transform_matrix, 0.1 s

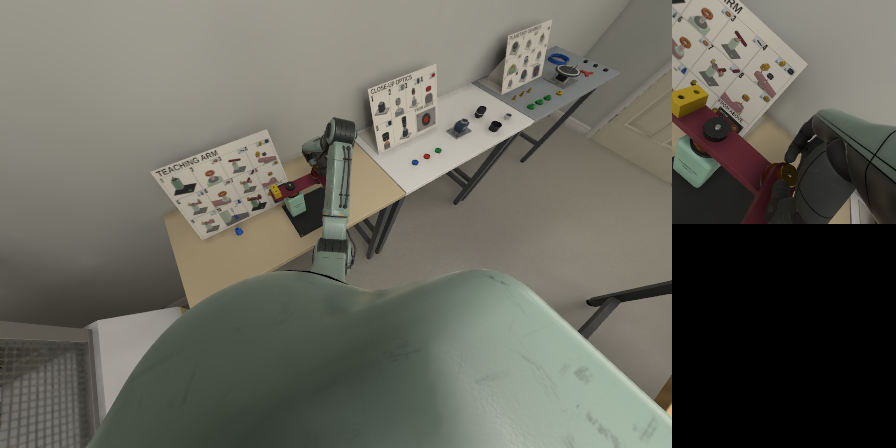R 635 -317 188, 0 -1 -100, 100 9 0, 15, tips 23 32 128, 23 81 130, 8 52 87, -13 49 77. Base. Head -34 60. Camera 85 -37 830, 41 -28 -87, -56 -83 0
matrix: -0.086 0.996 -0.001 0.635 0.996 0.086 -0.014 -0.317 -0.013 -0.002 -1.000 0.188; gripper: 0.015; thumb: 0.023 0.032 0.128; index: 0.023 0.081 0.130; middle: 0.008 0.052 0.087; ring: -0.013 0.049 0.077
base: 0.000 0.000 0.000
head: -0.595 1.049

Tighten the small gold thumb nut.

matrix: -0.418 0.909 -0.001 0.634 0.909 0.418 -0.001 -0.318 0.000 -0.002 -1.000 0.188; gripper: 0.008; thumb: 0.023 0.037 0.128; index: 0.024 0.076 0.130; middle: 0.008 0.052 0.089; ring: -0.013 0.048 0.079
head: -0.592 1.049
